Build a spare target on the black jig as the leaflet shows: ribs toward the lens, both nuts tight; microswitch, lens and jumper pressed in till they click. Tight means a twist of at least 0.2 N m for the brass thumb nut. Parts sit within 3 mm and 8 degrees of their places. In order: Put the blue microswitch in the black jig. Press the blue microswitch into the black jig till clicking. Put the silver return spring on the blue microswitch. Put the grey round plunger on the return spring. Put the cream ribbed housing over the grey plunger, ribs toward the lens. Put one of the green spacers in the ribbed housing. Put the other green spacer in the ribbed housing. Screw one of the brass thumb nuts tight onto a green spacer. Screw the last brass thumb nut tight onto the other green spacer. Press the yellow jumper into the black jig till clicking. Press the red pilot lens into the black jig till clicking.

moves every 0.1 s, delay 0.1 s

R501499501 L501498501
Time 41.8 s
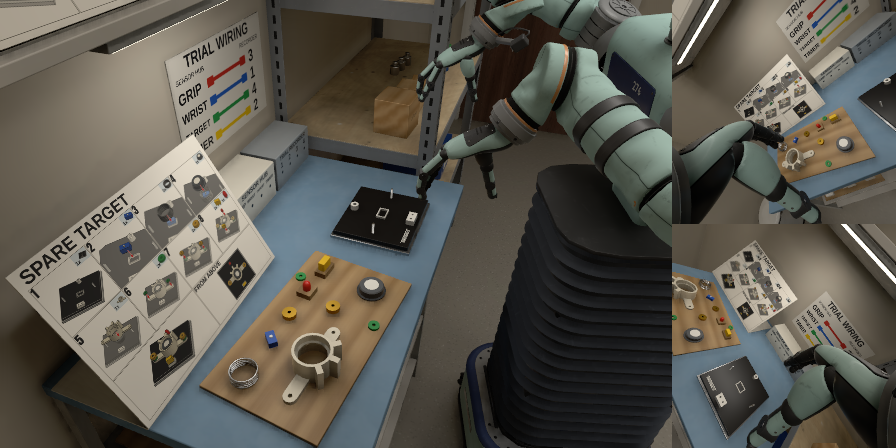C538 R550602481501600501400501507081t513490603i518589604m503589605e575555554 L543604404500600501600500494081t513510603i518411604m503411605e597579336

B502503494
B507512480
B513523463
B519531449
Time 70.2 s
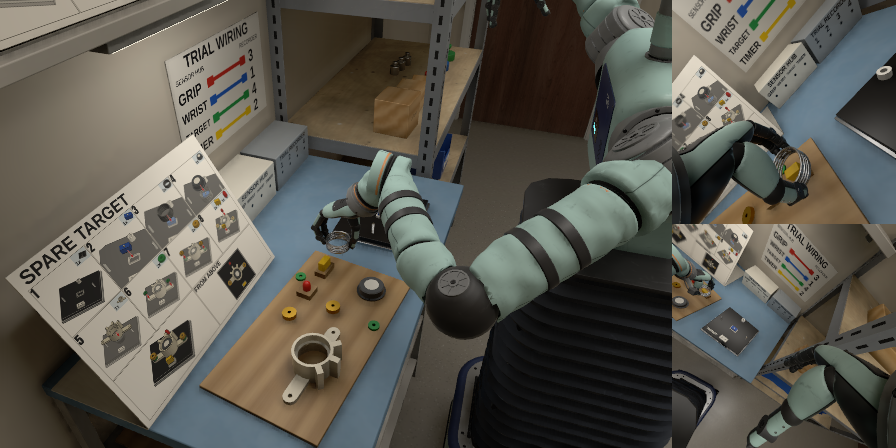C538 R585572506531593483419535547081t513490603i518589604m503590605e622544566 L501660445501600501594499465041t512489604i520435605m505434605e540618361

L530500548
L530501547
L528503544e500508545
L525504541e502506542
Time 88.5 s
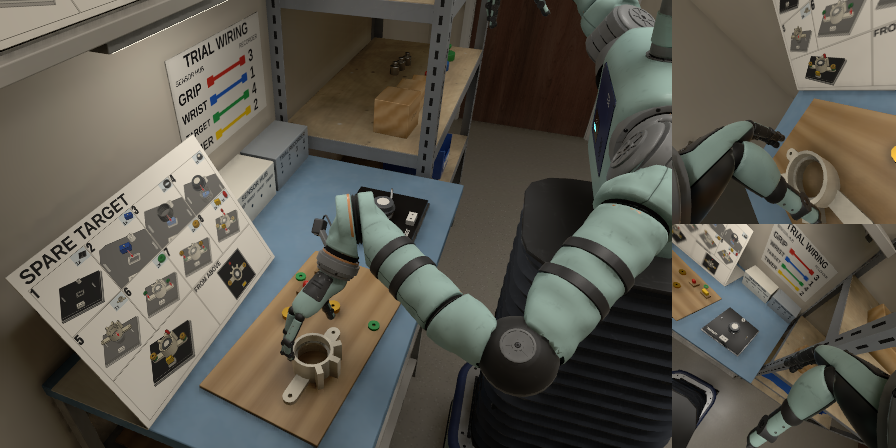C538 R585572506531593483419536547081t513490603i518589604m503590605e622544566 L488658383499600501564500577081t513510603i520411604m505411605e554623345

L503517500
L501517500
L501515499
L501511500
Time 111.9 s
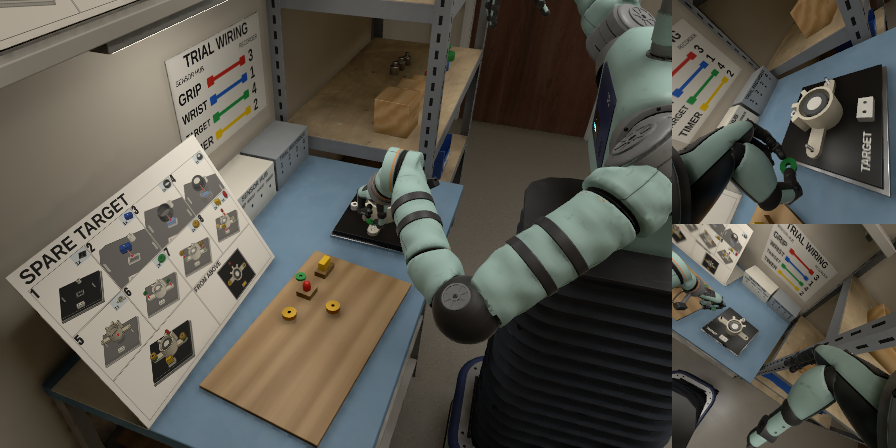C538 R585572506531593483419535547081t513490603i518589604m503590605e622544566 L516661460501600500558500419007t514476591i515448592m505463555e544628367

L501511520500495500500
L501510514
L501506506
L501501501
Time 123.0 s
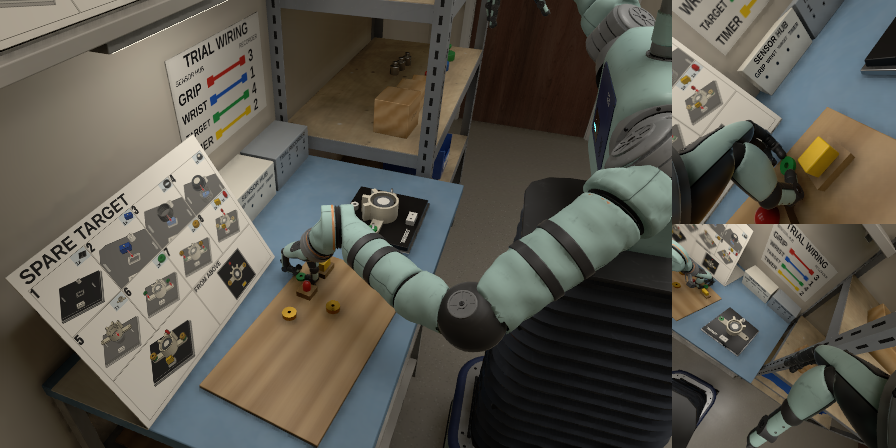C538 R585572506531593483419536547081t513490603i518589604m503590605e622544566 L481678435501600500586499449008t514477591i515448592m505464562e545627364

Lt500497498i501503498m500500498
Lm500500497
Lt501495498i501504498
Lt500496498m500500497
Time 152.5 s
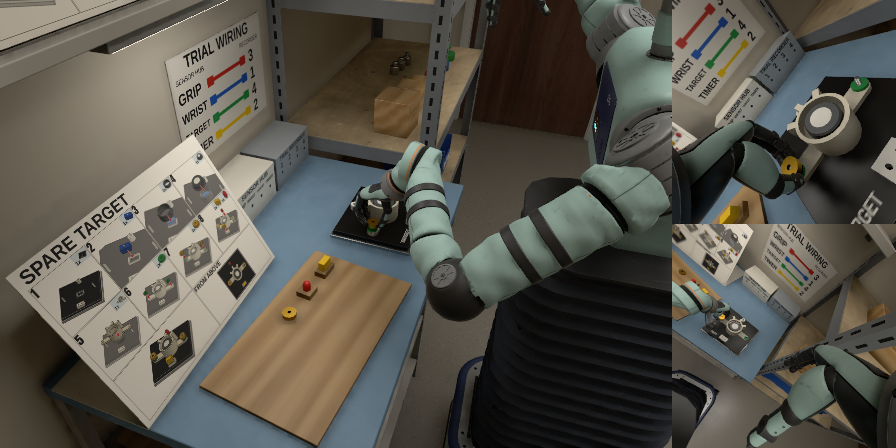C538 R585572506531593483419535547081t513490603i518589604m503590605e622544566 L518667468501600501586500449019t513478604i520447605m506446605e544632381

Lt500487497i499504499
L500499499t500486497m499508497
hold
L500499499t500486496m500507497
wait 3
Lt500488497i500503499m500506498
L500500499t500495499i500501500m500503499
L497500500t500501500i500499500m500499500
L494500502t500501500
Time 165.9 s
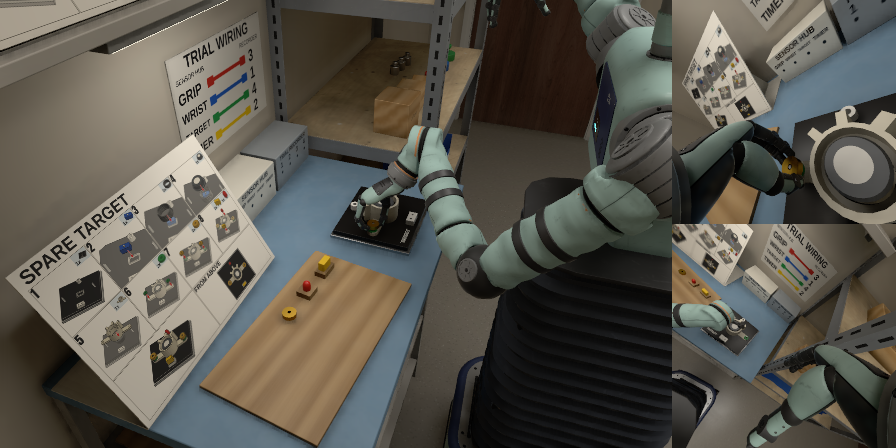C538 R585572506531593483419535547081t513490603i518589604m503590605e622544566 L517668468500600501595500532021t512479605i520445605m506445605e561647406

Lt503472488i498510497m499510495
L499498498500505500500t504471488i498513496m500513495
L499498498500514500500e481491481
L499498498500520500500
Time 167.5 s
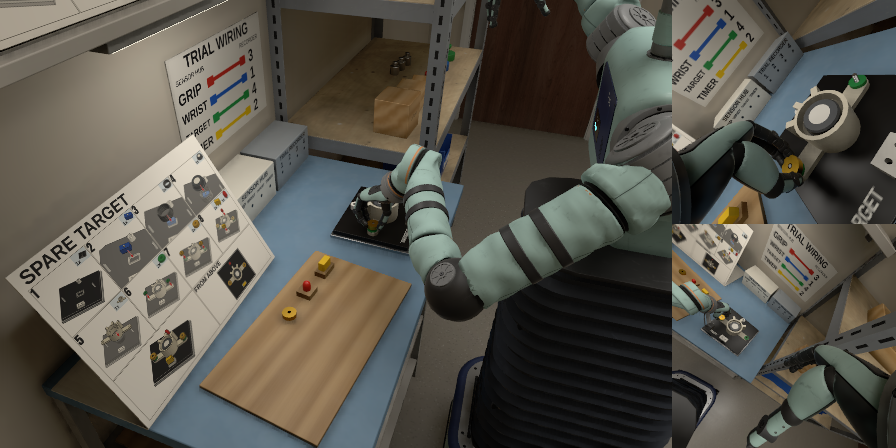C538 R585572506531593483419535547081t513490603i518589604m503590605e622544566 L518668468500600501582500443018t513477604i520446605m505448604e542630379

L499498499500514500500
L499498500500514500500
L499498500500514500500
L499498500501514500500
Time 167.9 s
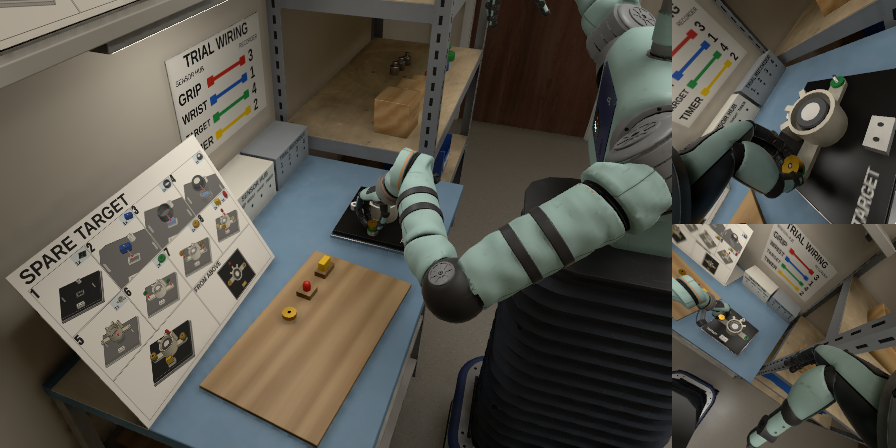C538 R585572506531593483419536547081t513490603i518589604m503590605e622544566 L518668467500600500568500427017t513477604i520446605m505448604e540627376

L499498500500514500500
L500497500500514500500
L500497500500514500500
L500498500500514500500
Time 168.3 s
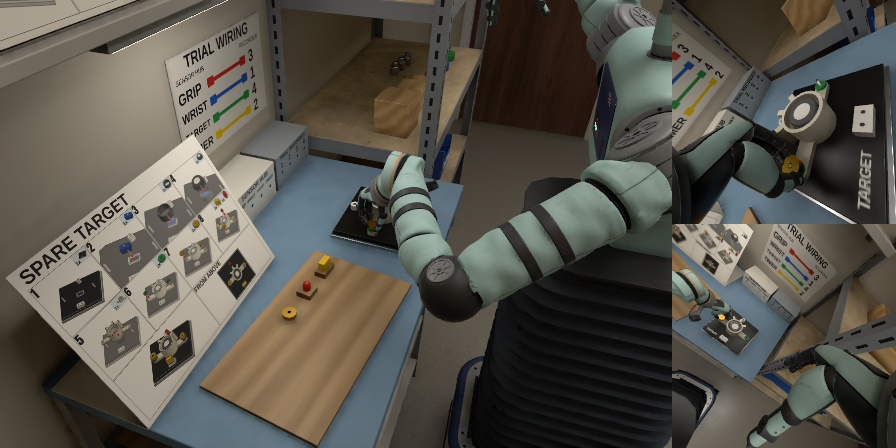C538 R585572506531593483419536547081t513490603i518589604m503590605e622544566 L518668467501600500552500414017t514477604i520446605m505448604e539623373

L500497500500514500500t501471487m500509496
L500497500500514500500
L500498500501514500500
L500498500501510500500
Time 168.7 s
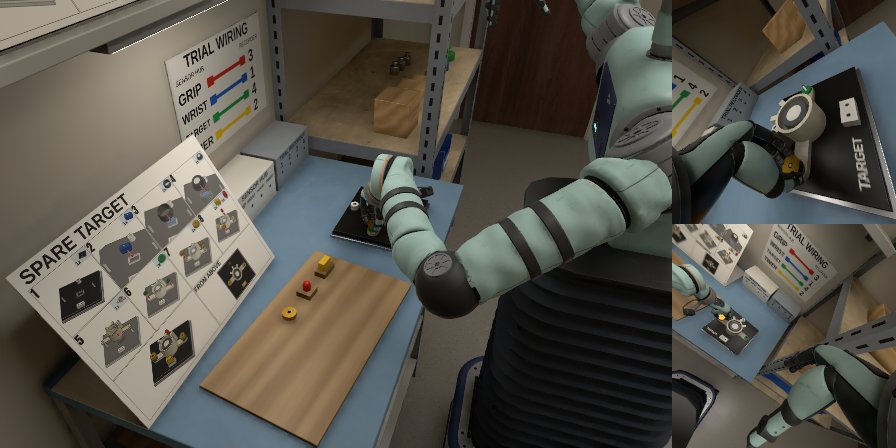C538 R585572506531593483419536547081t513490603i518589604m503590605e622544566 L518668467501600500533500405017t513477604i520446605m505448604e537621373

L500497500500505500500
hold
hold
Lt500478492i499510496m499507497
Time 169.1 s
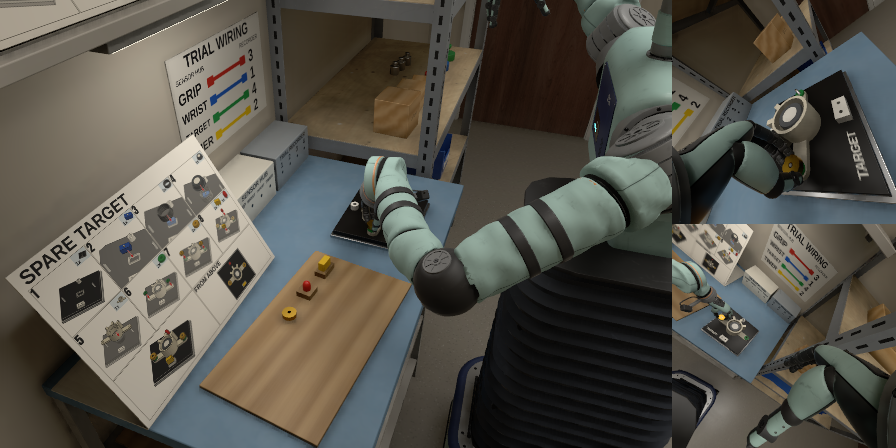C538 R585572506531593483419536547081t513490603i518589604m503590605e622544566 L518668467501600500526500403018t513477604i520445605m505447605e537620373

Lt500492498i500504499m500502499
L500498500t500501500i500499500m500499500
L500500500t500501500
Lt500501500i499498500m500498500
L501500499500497500500t500501500i500497500m500497500
L501499499500482500500t500505499i500494500m500494500
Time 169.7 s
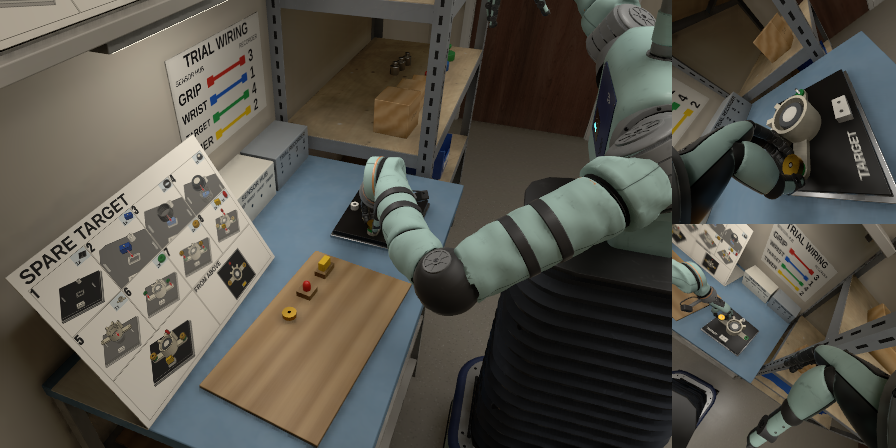C538 R585572506531593483419536547081t513490603i518589604m503590605e622544566 L518668467501600500527500404022t514479604i520443605m505446605e537620373

L501499499500466500500t499510499i500491500m500490500
L501499500500458500500t499508500i500493500
L501498500500456501500t499504500
L501498500500456501500t500501501m500497501
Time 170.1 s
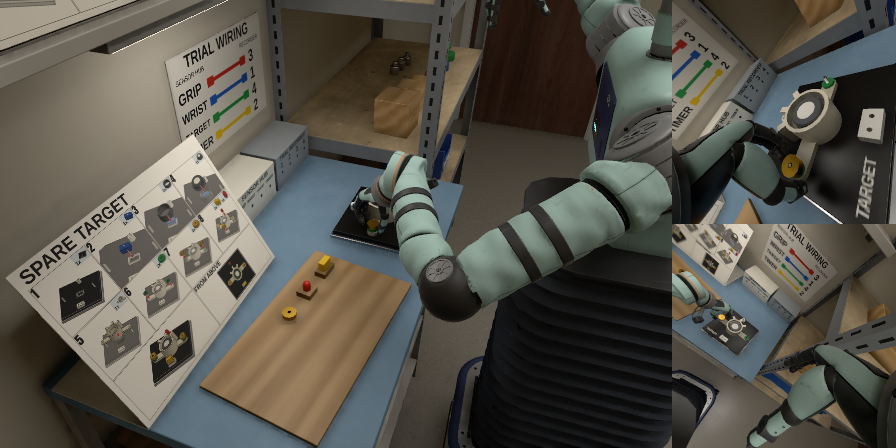C538 R585572506531593483419536547081t513490603i518589604m503590605e622544566 L517668467501600501576499434040t513488604i520435605m505436605e541628377

L501499500500456501500
L500499499499456501500
L501499499499457500500
L501498499499457501500
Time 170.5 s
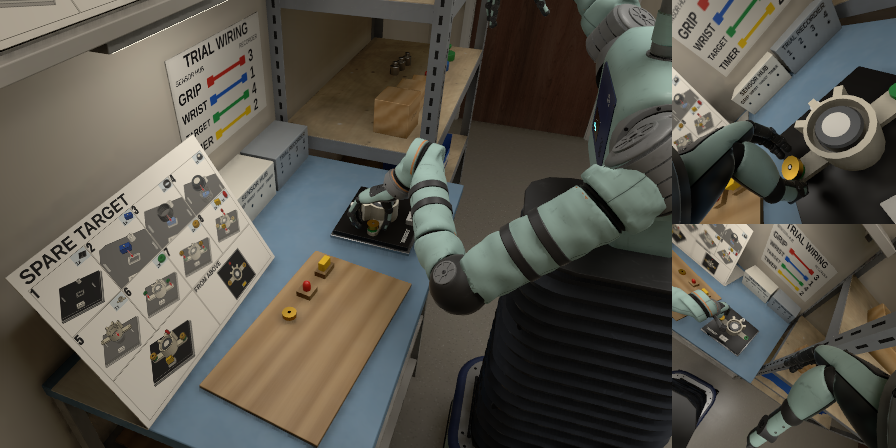C538 R585572506531593483419536547081t513490603i518589604m503590605e622544566 L517668468502600502600499494041t513488605i520434605m505434606e549639392

L501498499499459501500e533522547
L502499499499474501500
hold
L501499499
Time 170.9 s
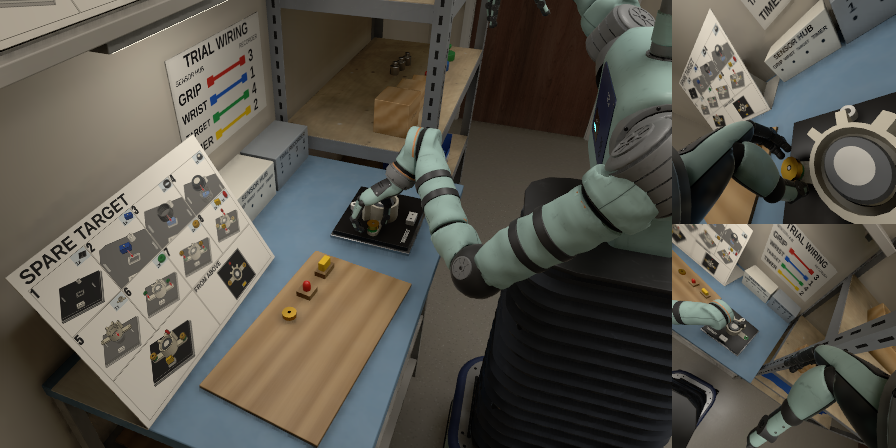C538 R585572507531593483419536547081t513490603i518589604m503590605e622544566 L517668468500600501594499533040t513488605i520434605m505434606e558645405

hold
Lt500496500i500503501m500503500
Lt500491500i500508501m500509500
Lt500487500i500512500m500513500
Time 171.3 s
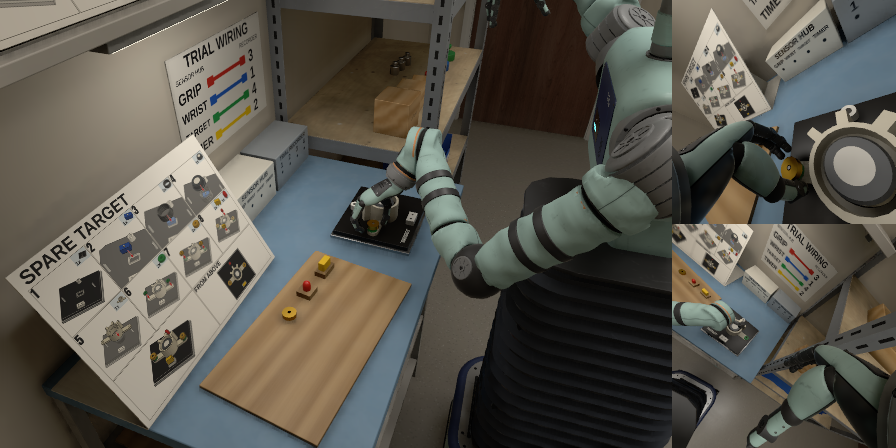C538 R585572506531593483419536547081t513490603i518589604m503590605e622544566 L517668468500600501595500533035t513485605i520437606m505437606e558645405

Lt500488500i500513500m500513500
Lt500500499i500508499m500506499
Lt500494498i499503499
Lt502482494i498507497m499507496
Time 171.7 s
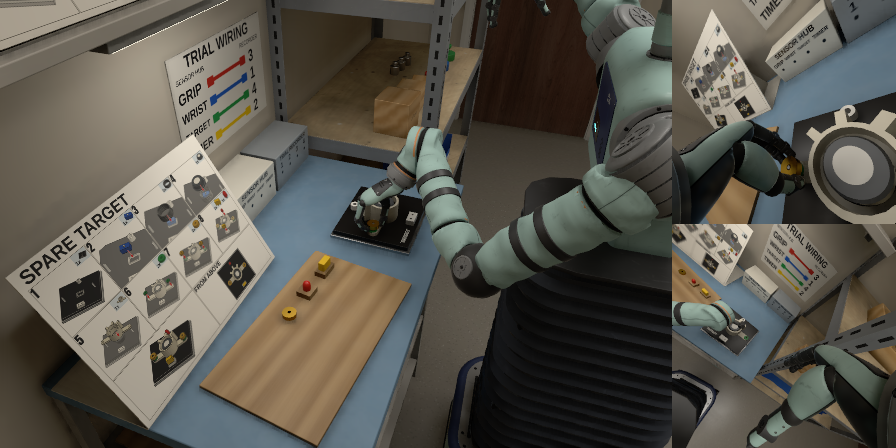C538 R585572506531593483419536547081t513490603i518589604m503590605e622544566 L517668468500600501595500533022t513481605i520447606m506446606e558645405

Lt503470489i498511495m499512494
L501498499500501500500t504467487i498513495m499513494
L500498499500509500500i498513495
L499498499500518500500i498514495m500513494
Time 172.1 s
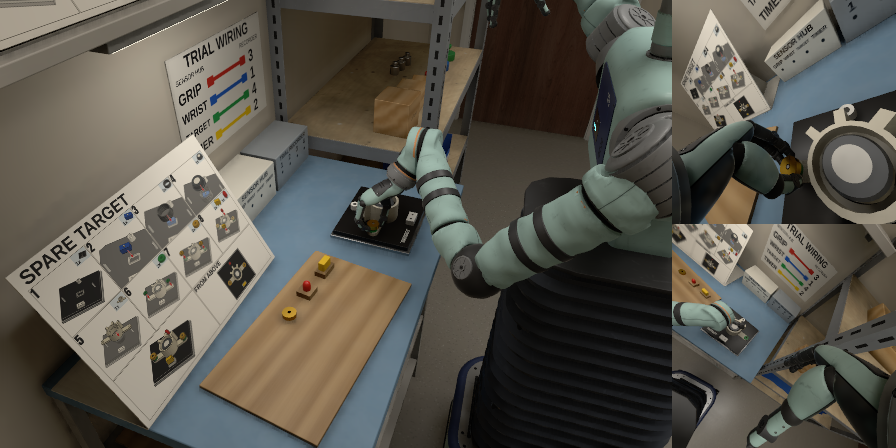C538 R585572507531593483419536547081t513490603i518589604m503590605e622544566 L517669468500600501596500527018t512478604i520447605m505448605e557644403

L499498498500523500500
L499497499501523500500e476482472
L499497499501523500500
L500497499500523500500
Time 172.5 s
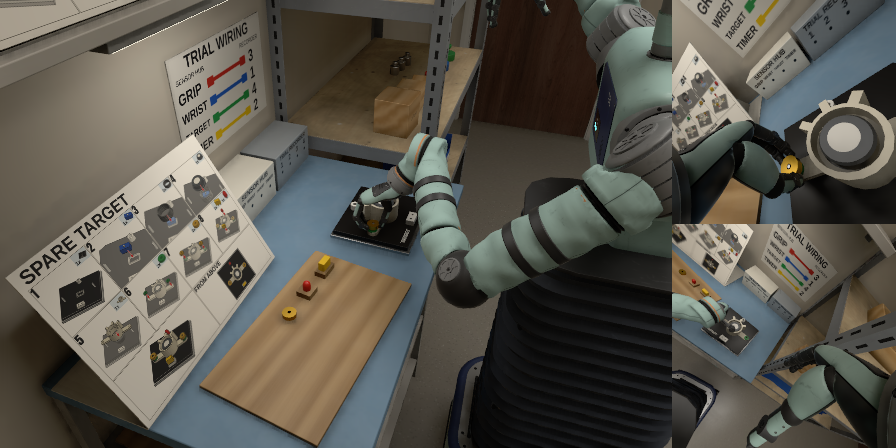C538 R585572506531593483419536547081t513490603i518589604m503590605e622544566 L517668468500600501600500494018t514478605i520447605m506448604e548638392

L500497499500523500500
L500497499500523500500
L500498499501520500500
L500498499501516500500t500469487m499511495
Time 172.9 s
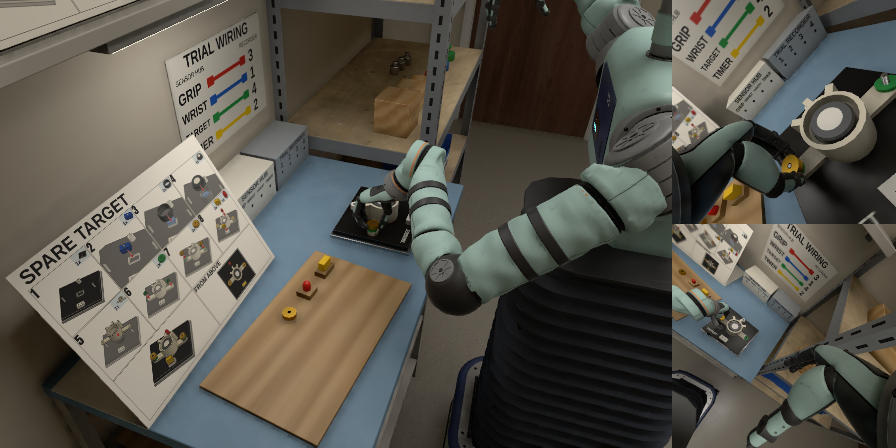C538 R585572506531593483419536547081t513490603i518589604m503590605e622544566 L517668468500600500594500465018t515478605i520447605m506449604e544633385

L501498500500515500500
L501498500500514500500
L500498499500514499500
L500498499500514500500e494489490
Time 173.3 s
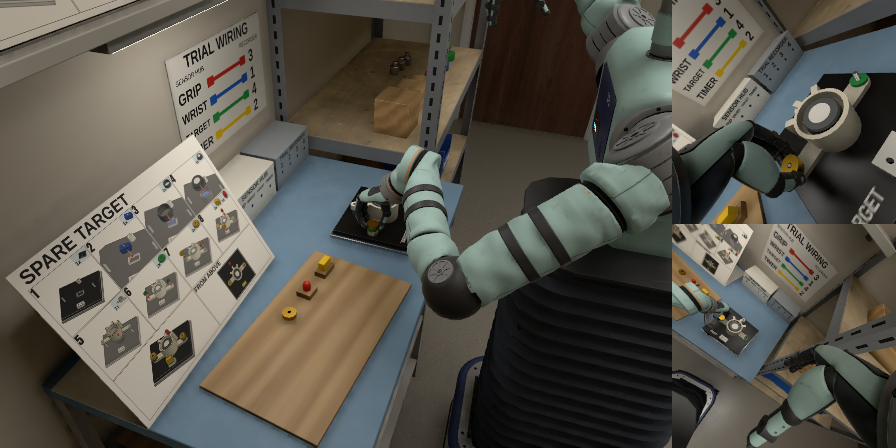C538 R585572506531593483419536547081t513490603i518589604m503590605e622544566 L518668467501600500582499443017t516478604i520446605m505449604e541629379

L500498499501514500500
L501498499500514500500t498470487m500510495
L501498499500514500500
L500498499500514500500
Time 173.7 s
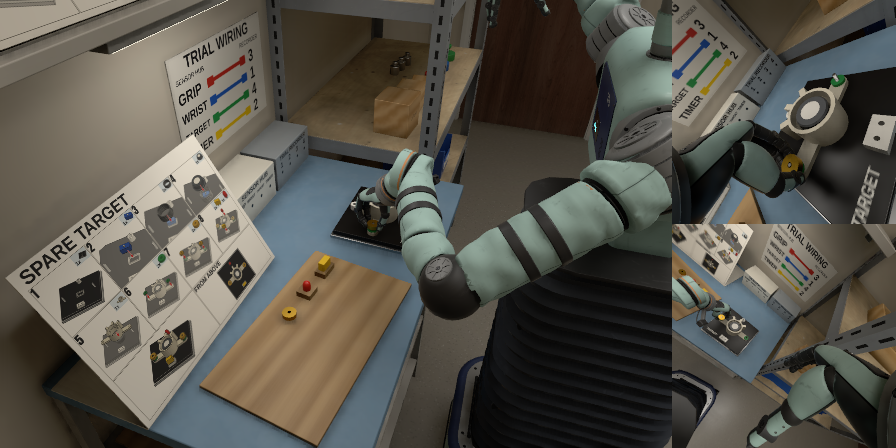C538 R585572506531593483419536547081t513490603i518589604m503590605e622544566 L518668467500600500569500427017t515477604i521446605m505449604e540625375

L500498499500514500500
L501498499500514500500
L501498500500514500500
L501498500501513500500t497471488i497517494m499510496
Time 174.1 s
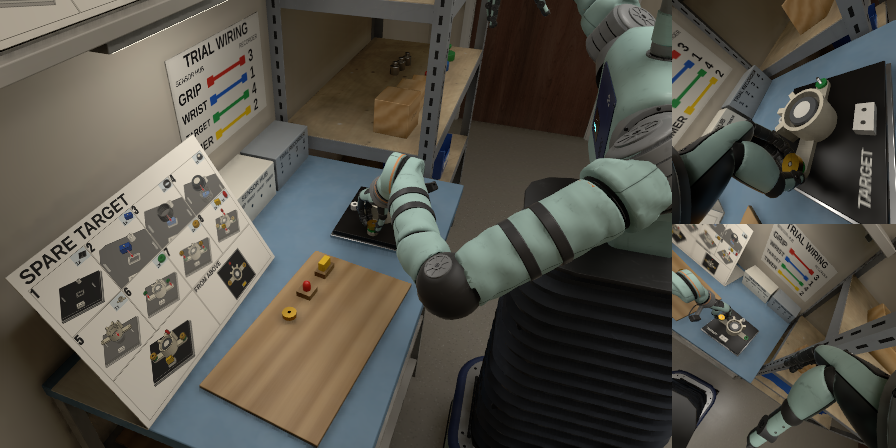C538 R585572506531593483419536547081t513490603i518589604m503590605e622544566 L517668467500600500552500415017t516477604i520445606m506449604e538622373

L501498500501510500500
L501498500500507500500
L501498500500506500500
L501498500500505500500t496471487i498518493
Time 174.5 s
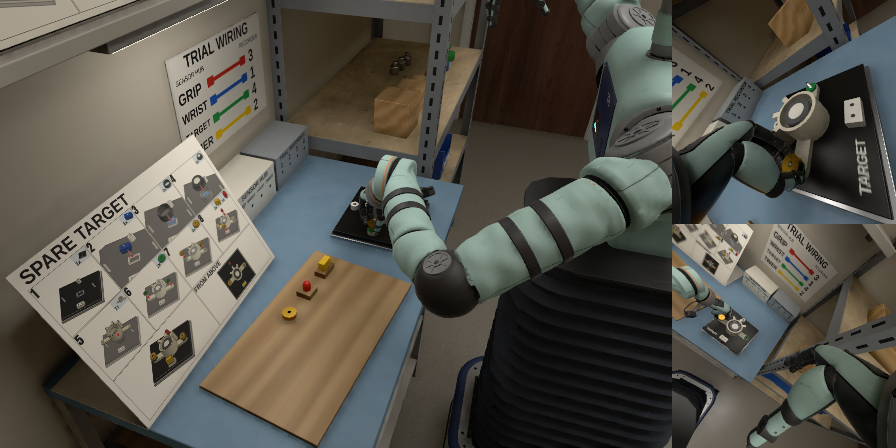C538 R585572506531593483419536547081t513490603i518589604m503590605e622544566 L518668467500600501542500409017t515477604i520445606m505449605e537620373

L501498499500505500500
L501498499500505500500
L501498500500505500500
L501498500500505500500t495472488i496517494
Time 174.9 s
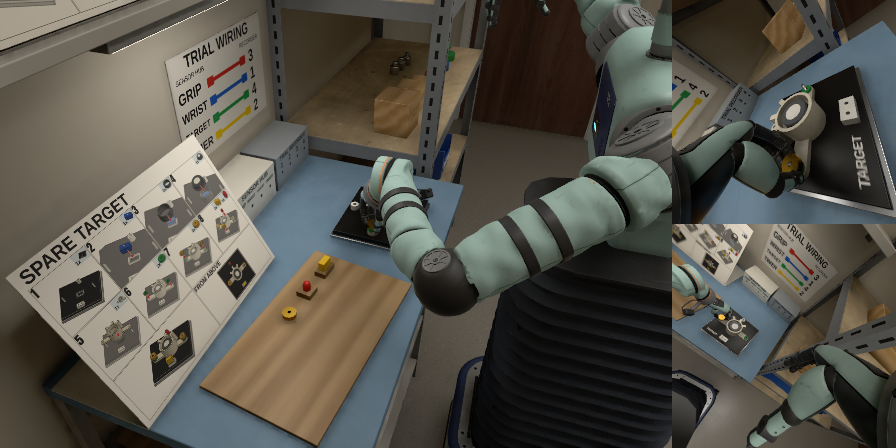C538 R585572506531593483419536547081t513490603i518589604m503590605e622544566 L518668467501600501535500406017t515477604i521446605m505449605e537619372

L501498499500505500500
L501498499500505500500
L500498500499505500500
L500498500499505500500
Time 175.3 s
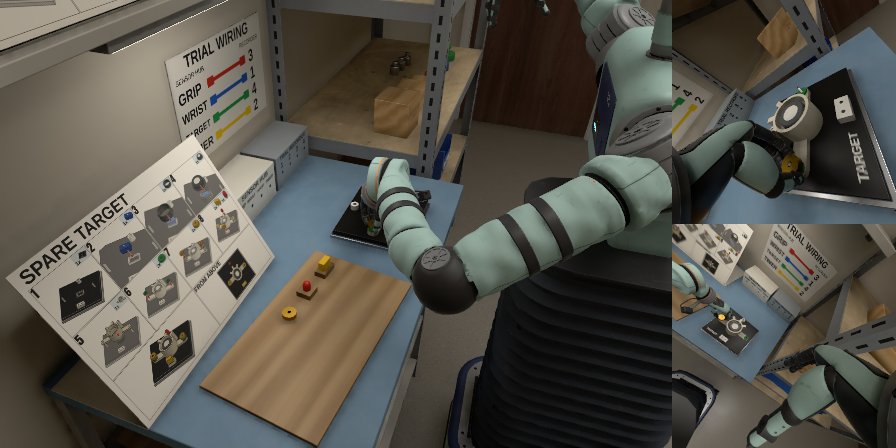C538 R585572506531593483419536547081t513490603i518589604m503590605e622544566 L518668467501600500529500404017t514477604i520445606m505449605e536618372

L500498499500503500500
hold
hold
L501498499t497484495i499510497m500506498
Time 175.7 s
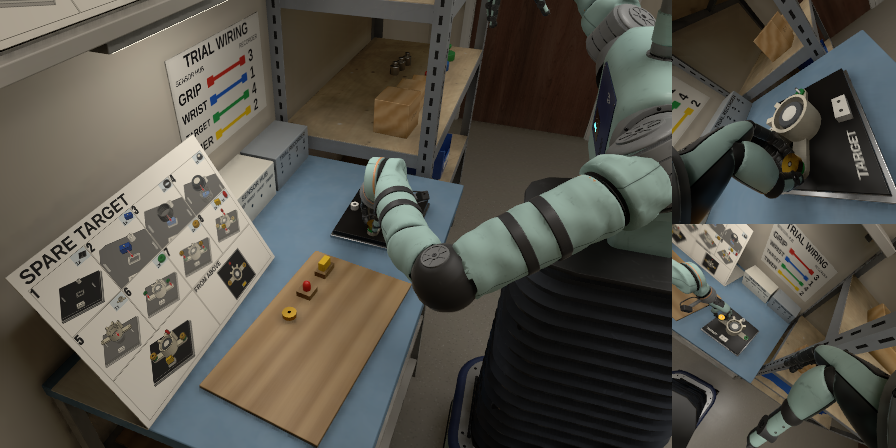C538 R585572506531593483419536547081t513490603i518589604m503590605e622544566 L518668467501600500527500404017t514477604i520445606m505449605e536618372

Lt500498500i500501500m500501500
Lt500501500i500499500m500499500
L501499499t500501500i499498500m500498500
Lt499501500i499498500m500498500
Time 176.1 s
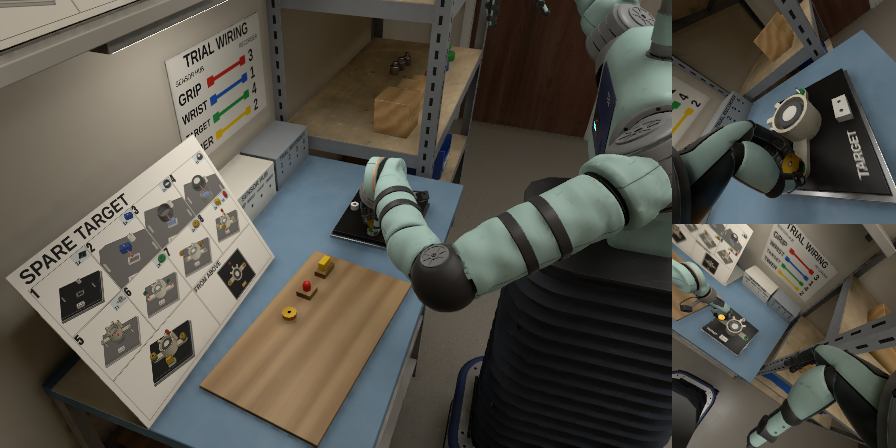C538 R585572506531593483419536547081t513490603i518589604m503590605e622544566 L518668467501600500527500404021t515479604i520442606m504447605e536618372

L502499500500497500500t499502500i499498500m500497500
L502499500500482500500t499507499i500493499m500490499
L502499500500466500500t499509500i500492499m501486499
L501498500500459500500t499507500m501489500
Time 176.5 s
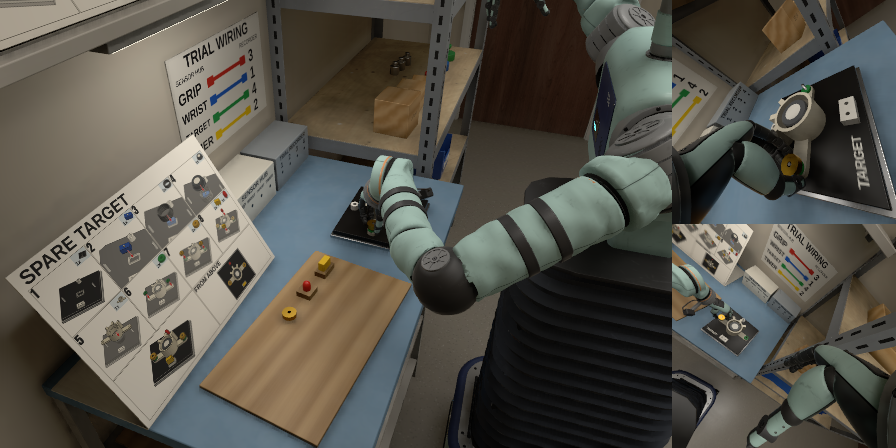C538 R585572506531593483419536547081t513490603i518589604m503590605e622544566 L518669467501600500551499414033t513484604i520437605m504439605e538621373

L501497500500457500500i500497500m501495500
L501498500500456501500
L500499500500456501500m500501500
L500498500500456501500i500501500
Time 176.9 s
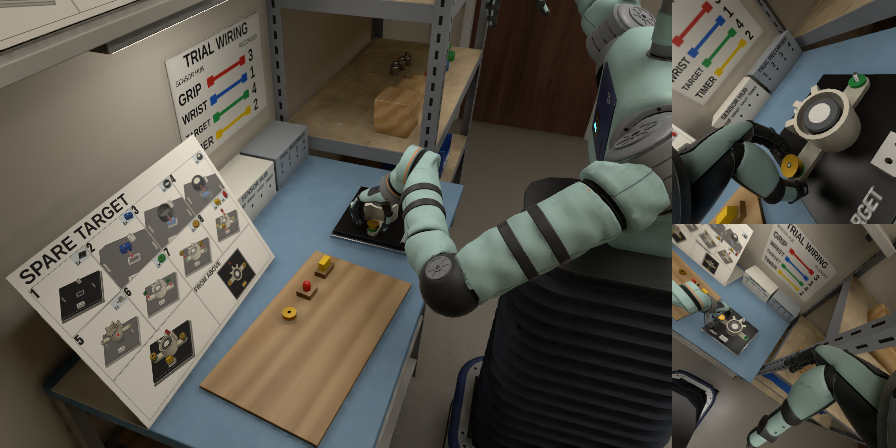C538 R585572506531593483419536547081t513490603i518589604m503590605e622544566 L517668468501600502593499463041t513488604i520434605m505434605e542631383

L501499499499457501500
L501499500499457501500t500499500
L502498500499459501500
L503499499499475501500e523514531
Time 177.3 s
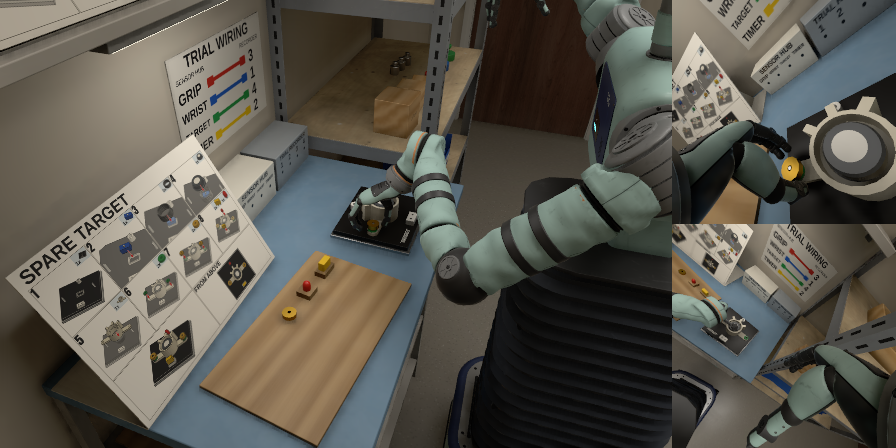C538 R585572506531593483419536547081t513490603i518589604m503590605e622544566 L517668468501600502597499525040t513487604i520434605m505434605e554643401

L502500499499491501500
hold
hold
Lt500497500i500503500m500502500
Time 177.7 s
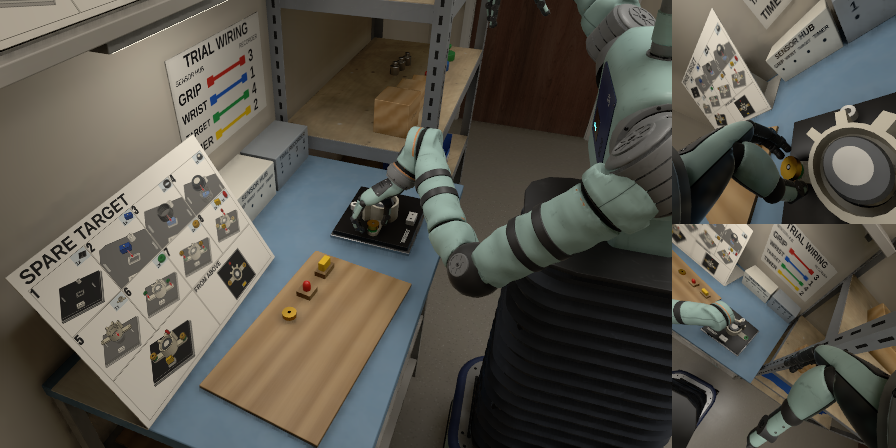C538 R585572506531593483419536547081t513490603i518589604m503590605e622544566 L517668468500600501594500533040t513487604i520434605m505434605e556644404

L501498499t500492500i500508500m500508500
Lt500488500i500512500m500511500
Lt500489500i500512500m500511500
Lt500490500i500505500
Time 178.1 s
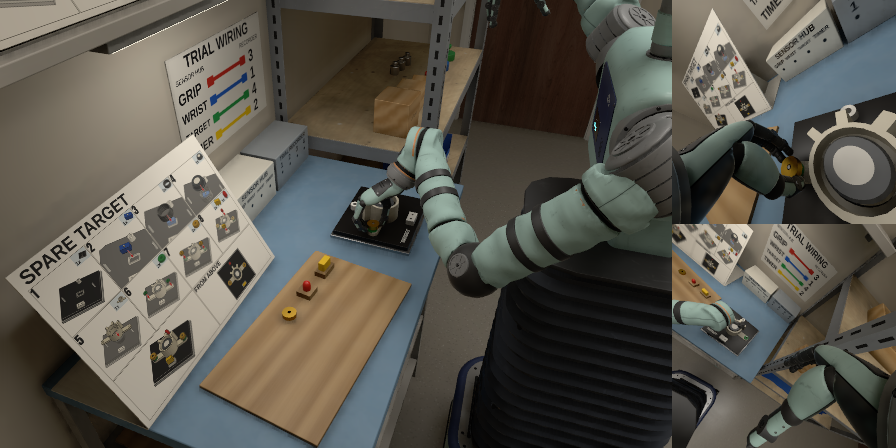C538 R585572507531593483419536547081t513490603i518589604m503590605e622544566 L517668468500600501594500533022t513479605i520445606m505444605e556644404

Lt500502500i500503500m500505500
Lt500493498i499504499m500502499
Lt501481494i499510497m500507497
Lt503470488i498514495m499512494
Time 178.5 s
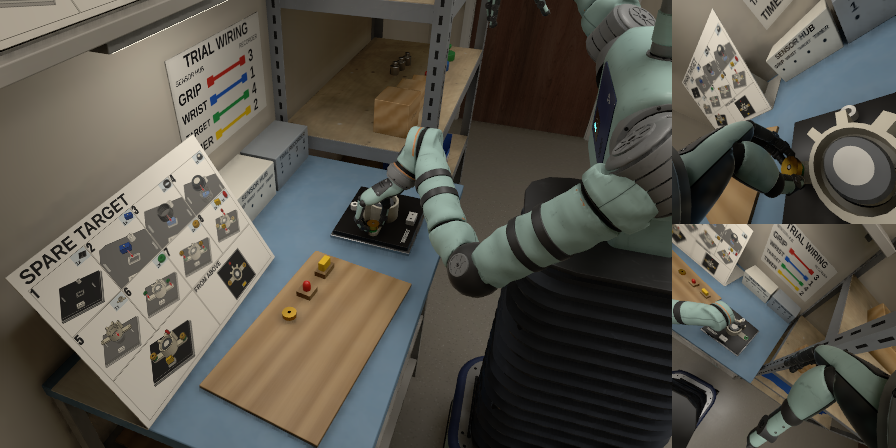C538 R585572506531593483419536547081t513490603i518589604m503590605e622544566 L517668468500600501594500533021t513479605i520446606m505446605e556644404

Lt503468487i498514494m499513494
L500498499500502500500t503468486i497515494m499514493
L500498498500510500500t503469487
L500498498500518500500
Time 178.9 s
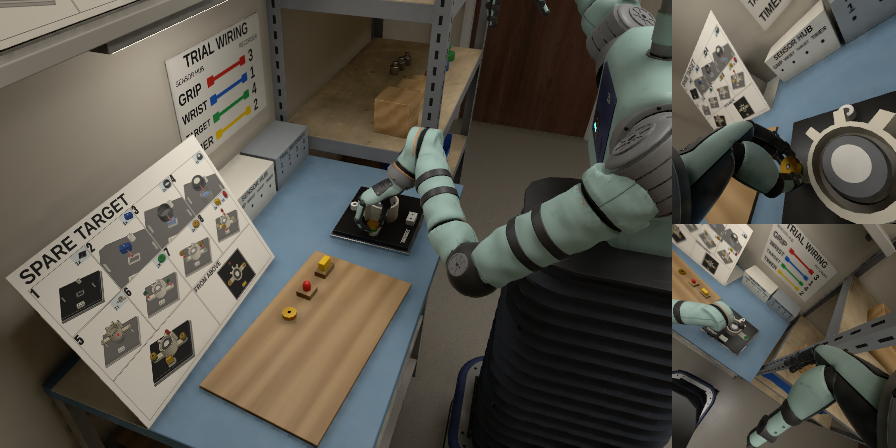C538 R585572507531593483419536547081t513490603i518589604m503590605e622544566 L517668468500600501596500527017t513477604i520448605m505446605e554643402

L500498498500522500500m500514494e476483475
L500498498500523500500
L500498499500523500500
L501498499500523500500
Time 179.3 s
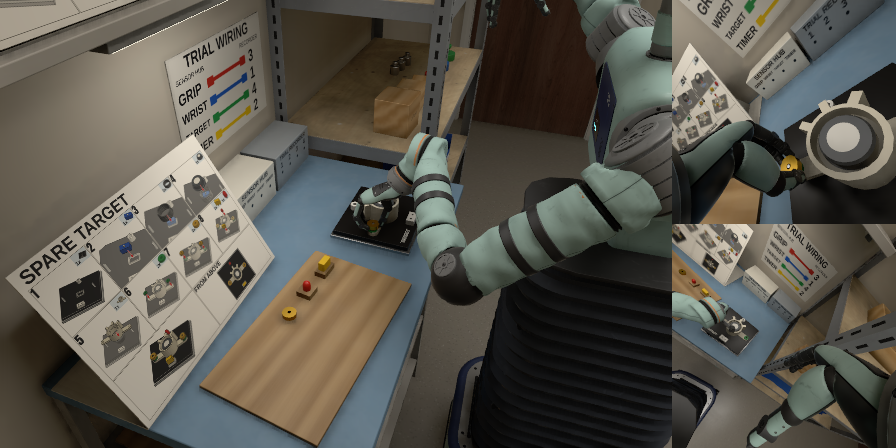C538 R585572506531593483419536547081t513490603i518589604m503590605e622544566 L517668468500600500600500494016t519477604i519448605m505449604e546636392

L501498499501524500500t495470487m500511495
L500498499501523499500
L500498499500520499500
L501498499500516500500t490471487i499517494e492488487
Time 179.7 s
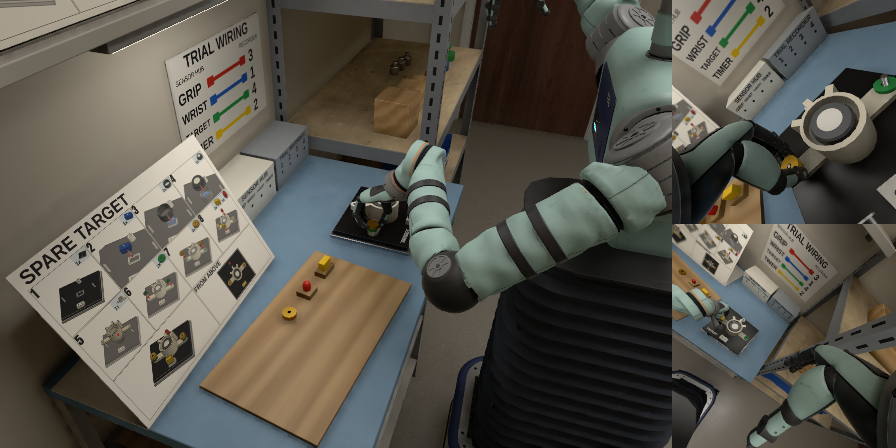C538 R585572506531593483419536547081t513490603i518589604m503590605e622544566 L517668468501600501593500462015t522476604i519447605m505450604e542631383

L501498499500511500500
L501498499500507500500t487471487
L501498499500506500500
L500498498501505500500t487472487i496513495
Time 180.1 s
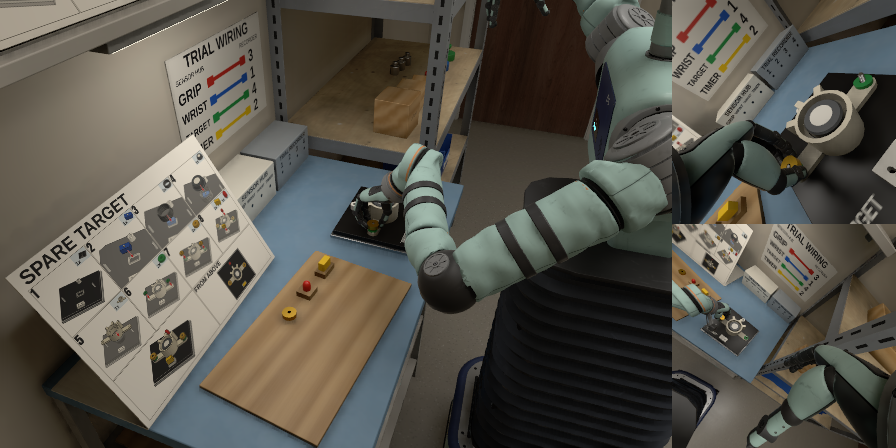C538 R585572507531593483419536547081t513490603i518589604m503590605e622544566 L518668468500600500588500452013t521475604i522450605m504448604e540628381

L500498497500505500500t487473488i496511496
L500498497500505500500t486474488
L500498498500505500500
L500498497500505500500t485475489i497512495m501512495
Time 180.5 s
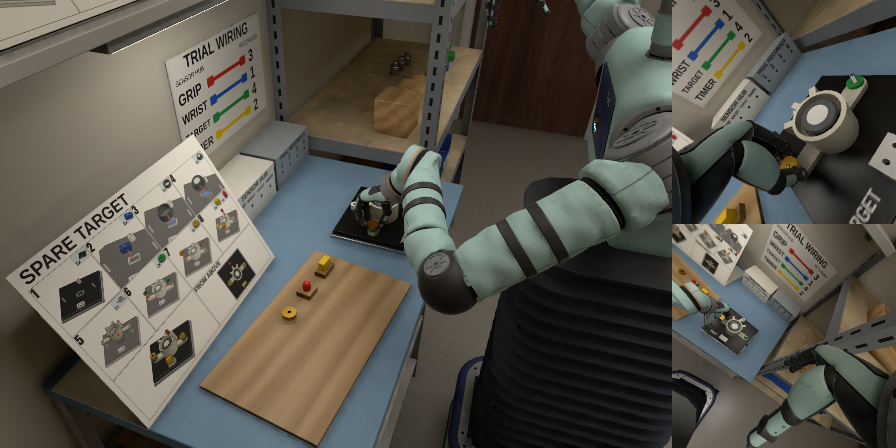C538 R585572507531593483419536547081t513490603i518589604m503590605e622544566 L518668468500600501584500446014t520475604i521449605m504447605e540627380

L499498497500505500500
L500499499500499500500
hold
Li498508497
